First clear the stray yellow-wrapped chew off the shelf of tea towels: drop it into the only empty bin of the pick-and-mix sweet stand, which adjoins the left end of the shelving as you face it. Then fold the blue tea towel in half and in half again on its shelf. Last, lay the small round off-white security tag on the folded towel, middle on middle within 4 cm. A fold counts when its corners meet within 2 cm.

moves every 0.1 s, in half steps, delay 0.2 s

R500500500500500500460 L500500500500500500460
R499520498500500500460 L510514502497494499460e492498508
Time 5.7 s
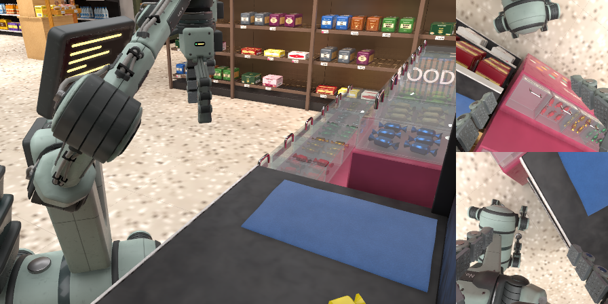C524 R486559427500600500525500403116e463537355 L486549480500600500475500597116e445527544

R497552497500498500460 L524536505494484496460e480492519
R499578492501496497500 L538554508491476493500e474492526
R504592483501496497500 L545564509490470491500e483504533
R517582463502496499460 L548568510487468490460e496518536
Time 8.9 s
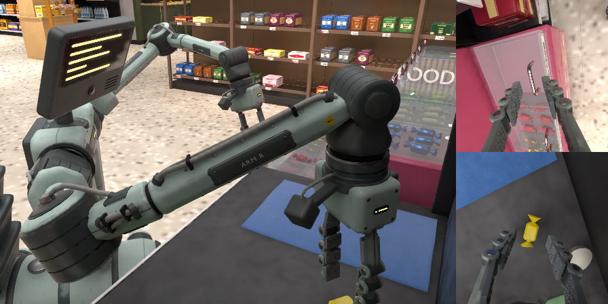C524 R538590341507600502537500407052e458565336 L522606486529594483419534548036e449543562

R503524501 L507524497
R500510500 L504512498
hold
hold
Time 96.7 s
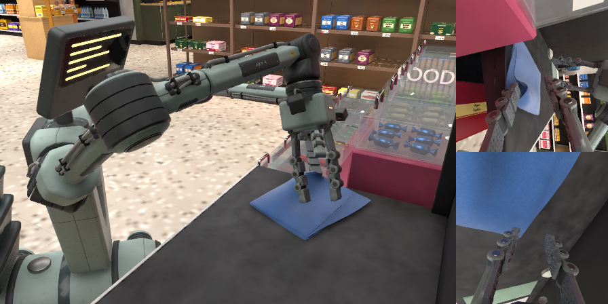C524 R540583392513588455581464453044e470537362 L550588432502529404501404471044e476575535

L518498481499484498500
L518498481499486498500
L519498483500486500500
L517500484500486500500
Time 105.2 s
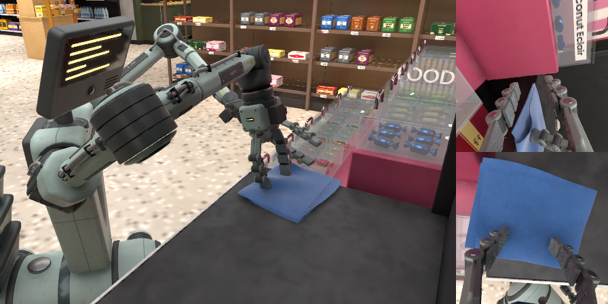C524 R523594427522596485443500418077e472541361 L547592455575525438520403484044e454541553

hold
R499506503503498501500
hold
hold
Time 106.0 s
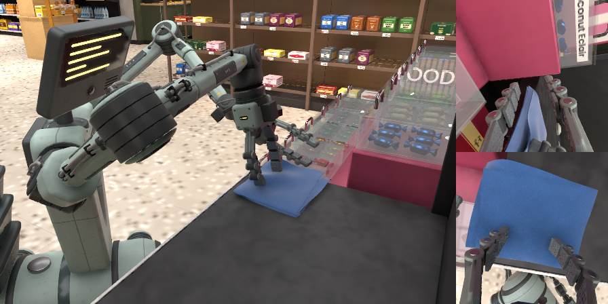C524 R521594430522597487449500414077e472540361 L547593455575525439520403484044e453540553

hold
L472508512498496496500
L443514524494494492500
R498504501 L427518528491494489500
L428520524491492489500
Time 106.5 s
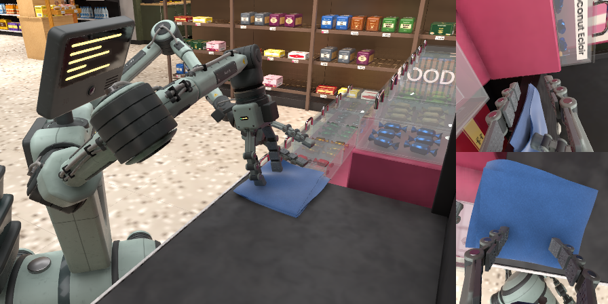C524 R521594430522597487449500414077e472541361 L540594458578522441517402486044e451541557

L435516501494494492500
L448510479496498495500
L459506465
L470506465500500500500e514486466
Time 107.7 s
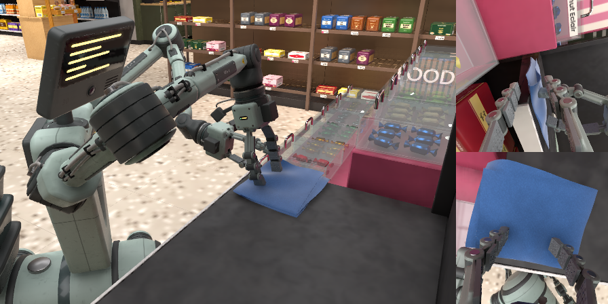C524 R521594430522597487449500414077e472541361 L522598453581514443511401492043e453543557

L507504495
L507504497
L510502494
L514502492
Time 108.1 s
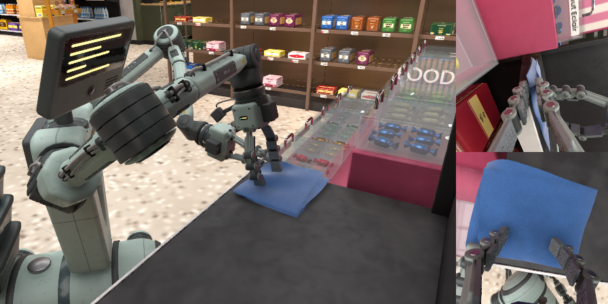C524 R521594430522597487449500414077e472541361 L524598452581514443511401492013e454544556

L519502488
L522500486
L526500485
L530500483
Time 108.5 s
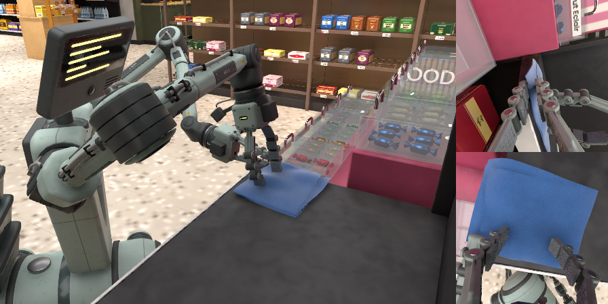C524 R521594430522597487448500414077e472541361 L527599450581514443511401492013e456545554

L532500482e514502477
L533502480e515502474
L530500479
L525500483
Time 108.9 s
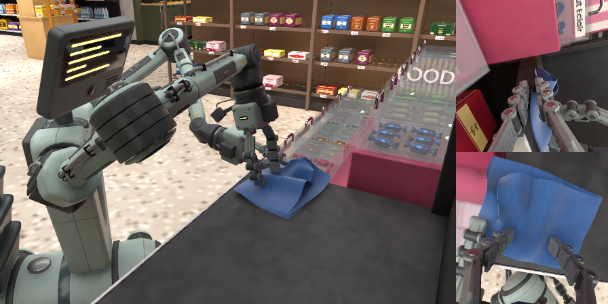C524 R521594430522597486448500414075e472541361 L534599446581514443511401492013e459546549

L519500488
L514500492
L511500495
hold
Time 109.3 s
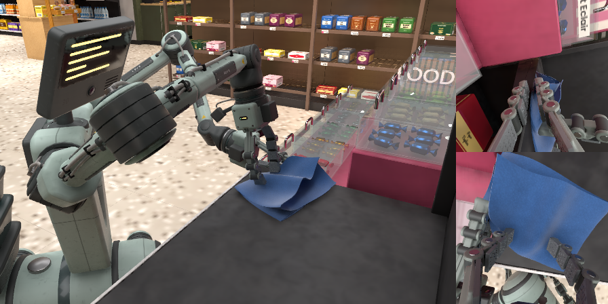C524 R521595430522597487448500414076e472541361 L539599443581514443511401492013e462547546

hold
hold
hold
hold
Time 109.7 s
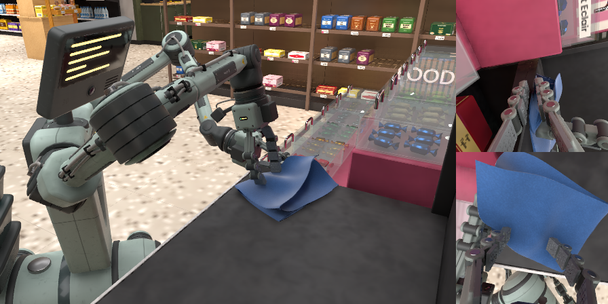C524 R521595430522597487449500414076e472541361 L539599443581514443511401492013e462547546

hold
L486500508
L472500516
L465500521
L465500521e483490520
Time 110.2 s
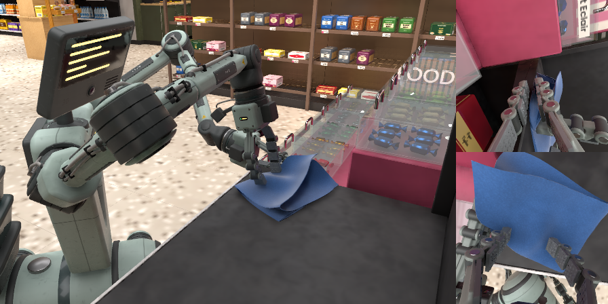C524 R521595430522597487449500414076e472541361 L536599445581514443511401492013e460547548

L465500521e483488520
R500504500500500500500 L466500523e481492523
L465502525e480494526
L465502525
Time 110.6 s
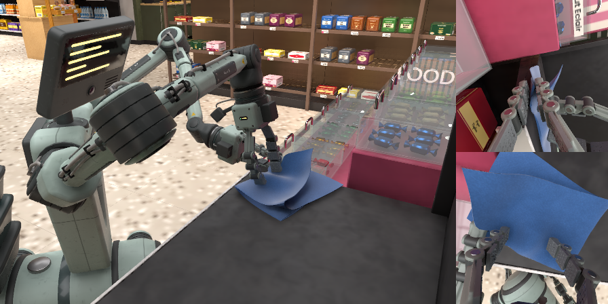C524 R521595430522597487449500414076e472541361 L528598450581514443511401492013e456545553

L466500523
L470500521
L482500514
hold
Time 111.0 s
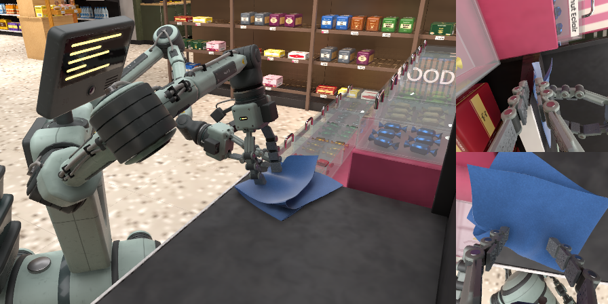C524 R521595430522597487448500414076e472541361 L520598455581514443511401492013e452544559

hold
hold
hold
hold
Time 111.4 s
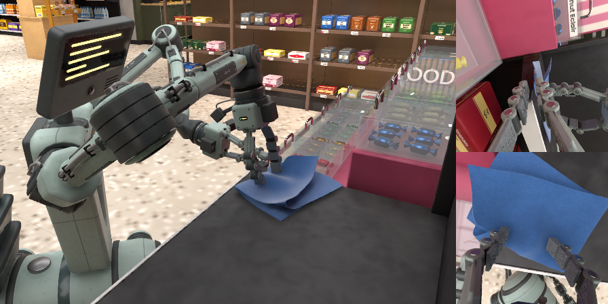C524 R521595430522597487448500414076e472541361 L520598456581514443511401492013e452544560

R501496502
R501486502
R498472501e491486504
R496462500e487482505
R491456499
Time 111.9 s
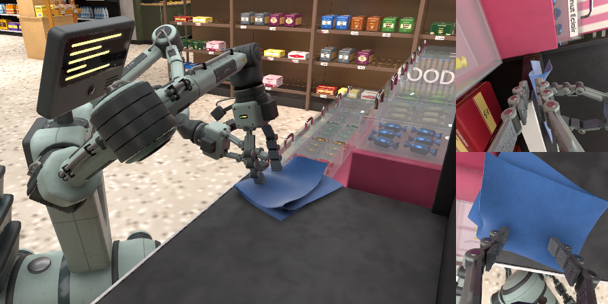C524 R521591430522597487448500414077e471539361 L520599456581514443511401492013e452544560

R492458501
R496474500
R498490501
hold
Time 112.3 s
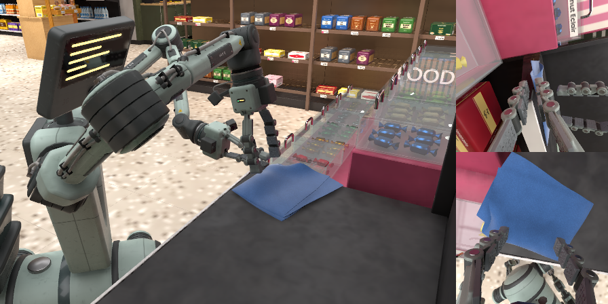C524 R519583430522597487449500414078e469537362 L520599456581514443511401492013e452544560

hold
R512506493504508505500 L509500516499502498540
R524512485509518511500 L519500529499502498540
R534518483512526514500 L526502537497502499540e485522537
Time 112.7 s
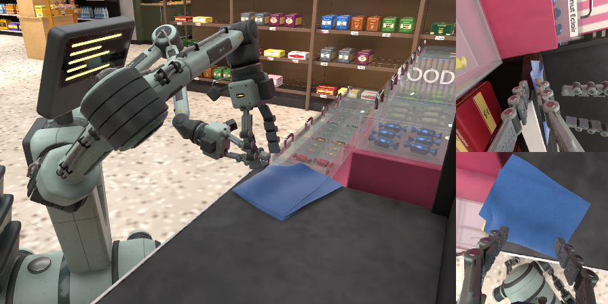C524 R520583429521597488447501415078e470537362 L520598457581513443511401492013e451545561

R537518480513528516500 L524502537497502497540e485524537
R536518478514528518500 L521502535498502496540
R535520479513528516500 L518502527499502498500
R529528481511520511500 L511500515
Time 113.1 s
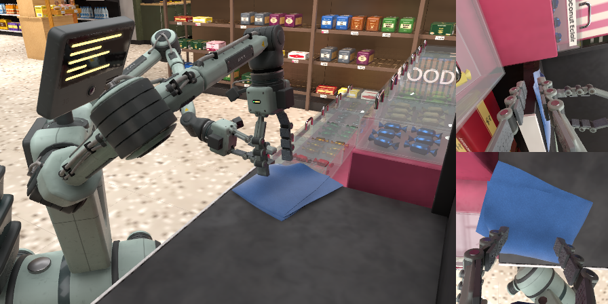C524 R528587425506600495430500428078e473541362 L526599465580511441509401494040e448550569

R521536487507512506500
R510534494e502508495
R504526498 L500500500
R500512500
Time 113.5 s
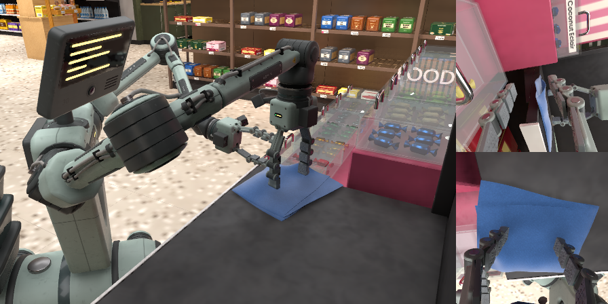C524 R533593422500600500423500436078e475545361 L527599467580511441509401494056e447551571

hold
hold
R499506498
R499506492500496500500
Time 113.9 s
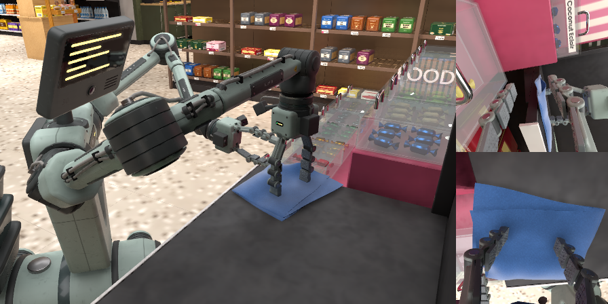C524 R533595422500600500423500436078e475545360 L527599467580511441509401494056e447551571

R498504484501488502500
R497504473499480503500
R497506462498474501500
R496506454498468501500
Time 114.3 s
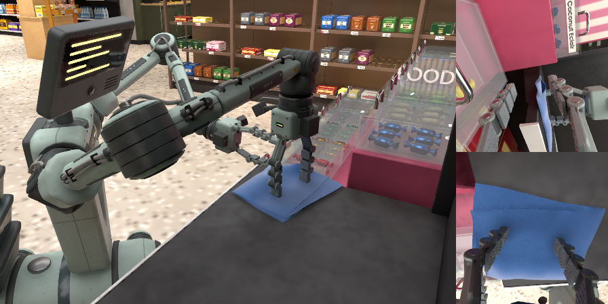C524 R532595419500600501429500430078e474547358 L527599467580511441509401494056e447551571

R494504450500462500500
R496506454498460501500
R496506458498460501500e486514478
R495504467498462501500
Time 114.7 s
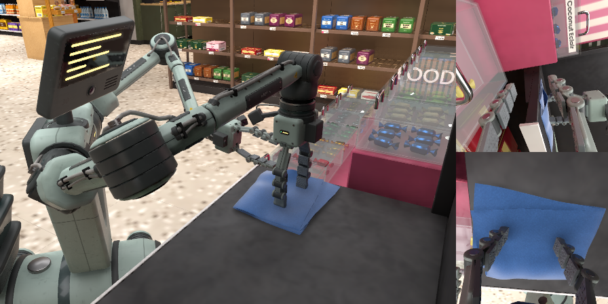C524 R532595410501600501450501414078e471552351 L527599467580511441509401494056e447551571

R496504476498460501500
R499506487498454501500
R500504496498448501500
R500504500498436501500e503504501
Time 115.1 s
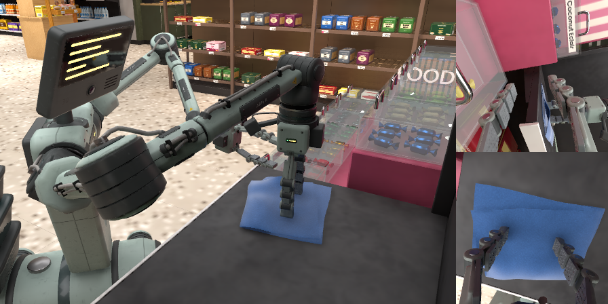C524 R531595405501600501478501402078e470554348 L527599467580511441509401494056e447551571

R500506500498424501500
R500506500498412501500
R499506498498402501500e504508498
R499506498498398501500
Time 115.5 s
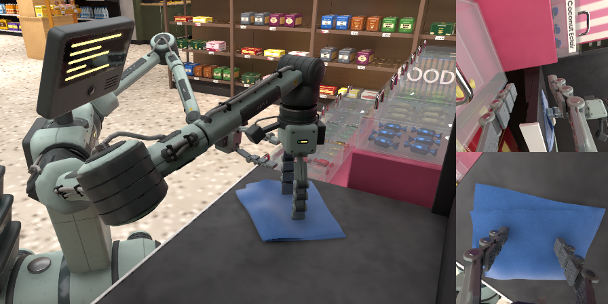C524 R531595405501600500533500406078e471556348 L527599467580511441509401494056e447551571

R500504500498400501500
R500506500498408501500e504508500
R500506500500416500500
R500504500500430500500
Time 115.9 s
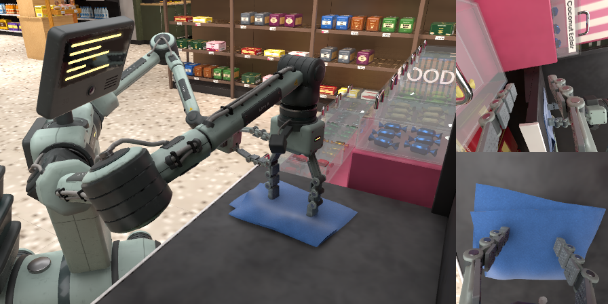C524 R531595405500600500587500451078e472557348 L527599467580511441509401494056e447551571

R502504499500442500500
R501506502498452501500
R500506504498460501500e501498502
R499504509500462500500
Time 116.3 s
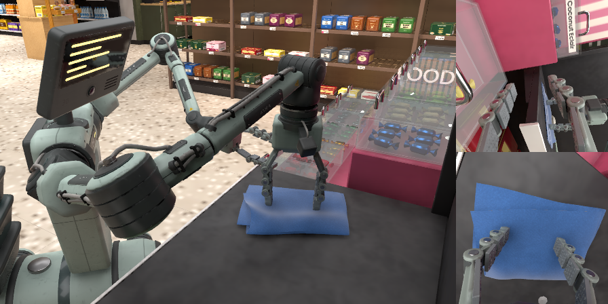C524 R531595405500600501600500491078e473559348 L527599467580511441509401494056e447551571

R499504513500462500500
R500506520499464498500
R499504522499464498500 L504500498
R497504525500464500500 L519500488
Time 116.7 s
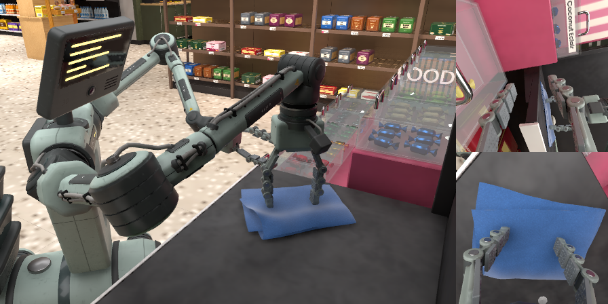C524 R531595407500600500598500518078e474558349 L527599467580511441509401494056e447551571

R499506529500464500500 L538502477
R499506529500462500500e511490515 L545502473
R500506530500462500500 L545502473
R500504530500464500500 L546500474
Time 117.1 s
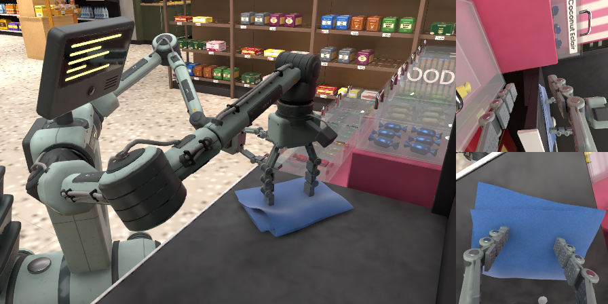C524 R530595413500600500590500544078e476557352 L532599463580511441508401494056e452552566

R500504530500464500500 L546502474e528506469
R498506527502466499500 L544502475e526506469
R497506525502468499500 L538500477e521506474
R499504522500470500500 L522502486e513504484
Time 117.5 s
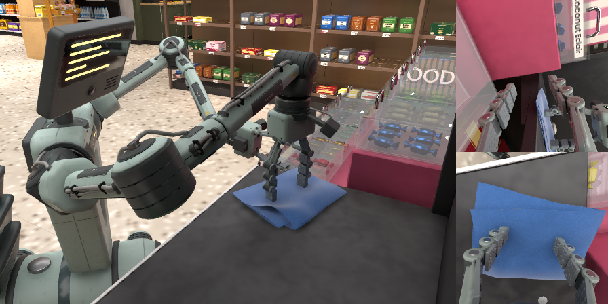C524 R530595419500600499575501566078e479556355 L542599457580511441509401494056e458554559

R500504520500474500500 L507502497e504500494
R499506513502480499500 Le500498500
R499506509502484499500
R500504504500490500500
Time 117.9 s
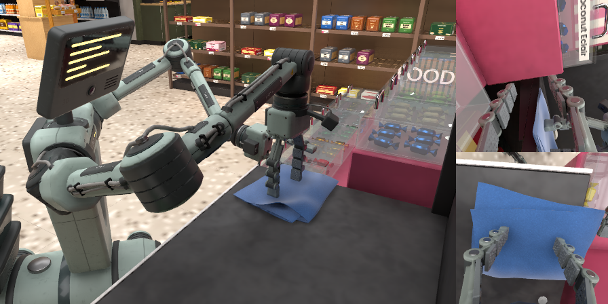C524 R530595423500600500560500580078e480556357 L546599455580511441509401494056e460554557

hold
R501506502
hold
hold
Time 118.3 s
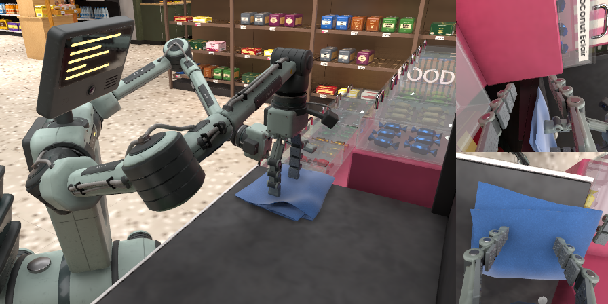C524 R530595424500600500556500583078e481556358 L546599455580511441509401494056e460554557

L491500484
L482500467
L479502459
L479502461500498500500e510482461
L482502462e510482461
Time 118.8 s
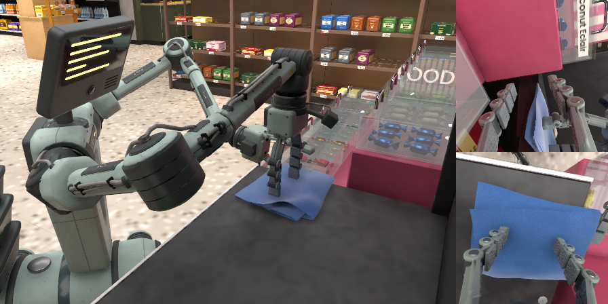C524 R530595424500600500556500583078e481556358 L544599450580511441509401494056e461552553

L483500466e508486468
L490500480
L495502493500500500500
hold
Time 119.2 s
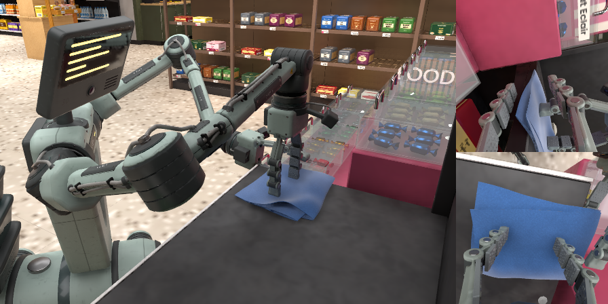C524 R530595424500600500556500583078e481556358 L539599443581510442509401494056e463549547

hold
L502500499500500500460
L503500501500500500460
L500500500500500500460
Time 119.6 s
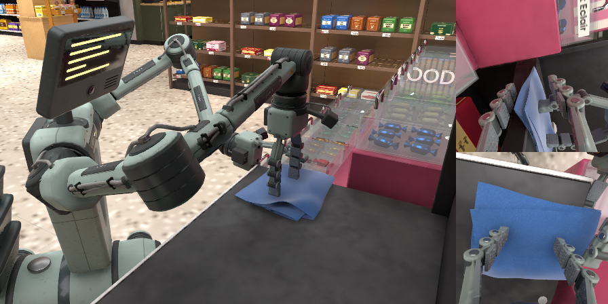C524 R530595424500600500556500583078e481556358 L539599443581510442508401494056e463550546

L500502500500500500460
L500502500500500500460
L503500501500500500470
hold
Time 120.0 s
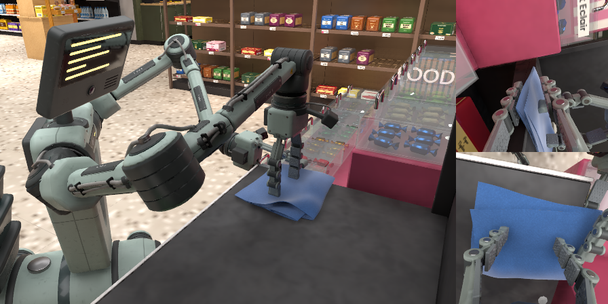C524 R530595424500600500556500583078e481556358 L539599443581510442508401494016e463550547

hold
R500506500 L500502500
hold
hold
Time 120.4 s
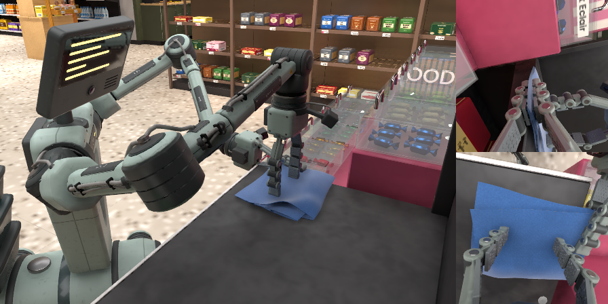C524 R530595424500600500556500583078e480556358 L539599443581510442508400494003e463550547

hold
R498478494500500500500
R492454486500504500500
R483456470500518500500
R476476458500528500500
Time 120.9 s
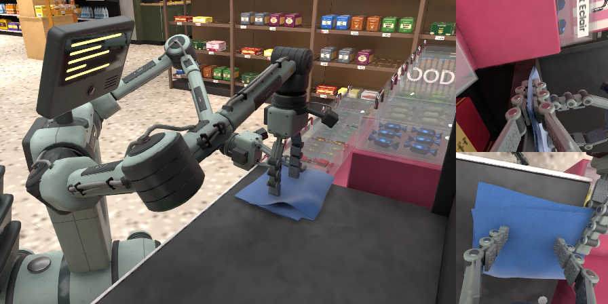C524 R529592423500600500556500583078e480555358 L540599443581510442508400495003e463550547

R483492470500520500500 Le505528517
Re491496495 Le511560537
R501500502 Le513574540
Le512578538
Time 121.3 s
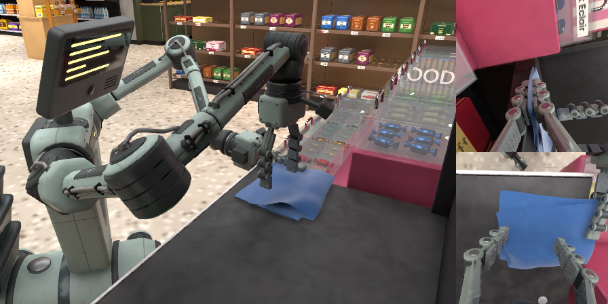C524 R526587416501600500568499573078e476555353 L539599443581510442508401494003e464556551

Le509582533
Le507584527
Le505584522
Le503586518
